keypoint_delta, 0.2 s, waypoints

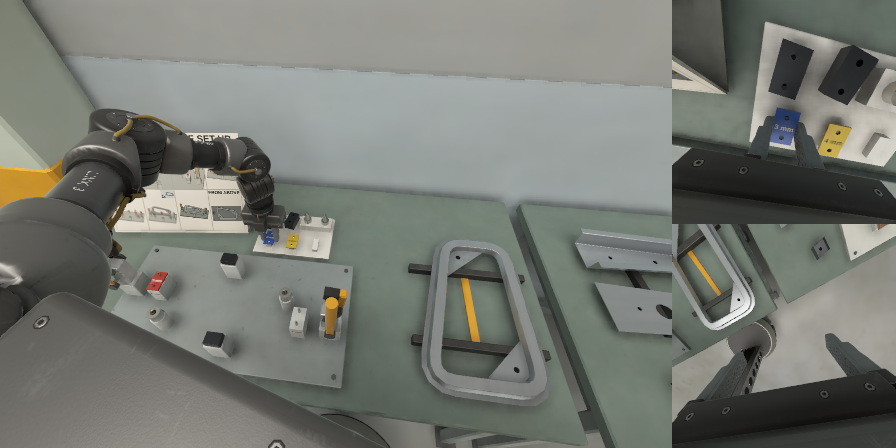R 533 319 23, 0 100 0, 93 0 -38, 110. L -199 693 533, 0 100 -1, 99 0 -13, 29. Base. Head 22 50. Camera 720, 0 77 64, 100 0 0

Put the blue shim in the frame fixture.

L499477500472500504528500497 B500500500 E499500
